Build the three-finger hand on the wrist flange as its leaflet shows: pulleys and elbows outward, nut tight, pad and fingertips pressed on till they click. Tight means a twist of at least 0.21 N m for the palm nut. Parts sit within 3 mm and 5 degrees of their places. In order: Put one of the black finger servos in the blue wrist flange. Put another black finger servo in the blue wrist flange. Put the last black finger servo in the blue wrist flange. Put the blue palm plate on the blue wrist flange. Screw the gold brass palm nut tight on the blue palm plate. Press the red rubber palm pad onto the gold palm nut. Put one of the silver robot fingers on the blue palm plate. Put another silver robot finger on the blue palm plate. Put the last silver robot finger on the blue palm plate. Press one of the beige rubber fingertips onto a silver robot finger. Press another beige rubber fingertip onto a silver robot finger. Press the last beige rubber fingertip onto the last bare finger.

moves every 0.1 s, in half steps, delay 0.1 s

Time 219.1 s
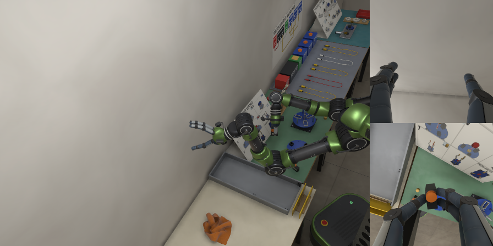C546 R557885573496600502512499599015t500484645i512516647m488516647e642848563 L449770483401488503487598487126t500575645i512426647m488426646e540839482

R593506612508520523500
R592514610509520519500
R590520609509520515500
R592524610507520509500
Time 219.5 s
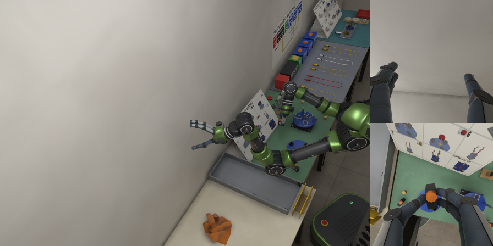C546 R571885591483598506525498597015t500484645i512516647m488516647e657862569 L450770483401487503487598487126t500575645i512426647m488426646e540839482

R592526610506520507500
R590530609504520502500
R588534608503520499500
R588538610502520494500
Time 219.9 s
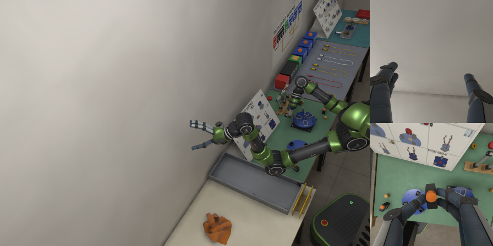C546 R586889610480597512536496593015t500484645i512516647m488516647e669869574 L449770483401487503487598487126t500575645i512426647m488426646e540839482

R587542607499520493500
R585548606493522486500
R579554600485522478500
R563552582482520475500
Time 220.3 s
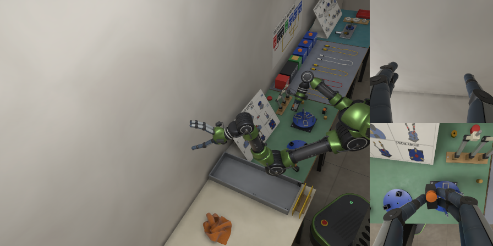C546 R600897628485598513546495589015t500484645i512516647m488516647e675870580 L449770483401488503487598487126t500575645i512426647m488426646e540839482

R544546558482516477500
R527534533486512483500
R515522515491508490500
hold
